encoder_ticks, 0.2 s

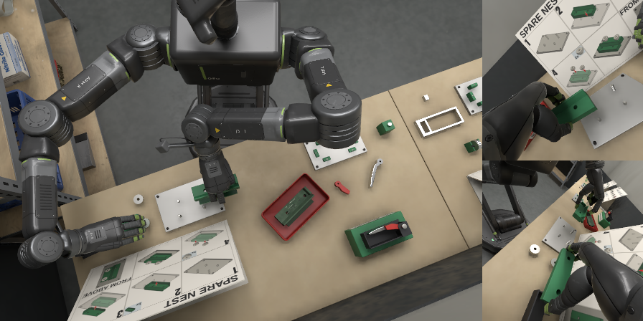R joints 110 44 -95 57 133 -99 -92, 552 -293 84, 0 0 -100, -35 94 0, 96, tips 16 -14 122, 22 113 120, 5 112 123, -12 107 122, -29 105 102. L joints 134 6 -103 112 82 -92 121, 437 -29 110, 9 3 -100, -95 -30 -10, 33, tips 15 -22 124, 24 -71 125, 6 -71 125, -10 -42 56, -22 -42 51. Torso joints 181. Base. Camera 574 45 1009, -23 0 -97, -1 100 0
3304,2546,965,2701,3557,919,1003,96,16,-14,122,22,113,120,5,112,123,-12,107,122,-29,105,102,3571,2117,881,3325,2981,1002,3421,33,15,-22,124,24,-71,125,6,-71,125,-10,-42,56,-22,-42,51,181,0,0,2048

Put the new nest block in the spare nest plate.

3306,2546,965,2701,3557,918,1004,96,14,12,125,20,82,127,5,96,125,-12,107,122,-29,105,102,3544,2016,889,3206,2980,980,3424,18,19,-62,108,21,-49,118,5,-50,117,-10,-41,56,-21,-41,52,180,0,0,2048
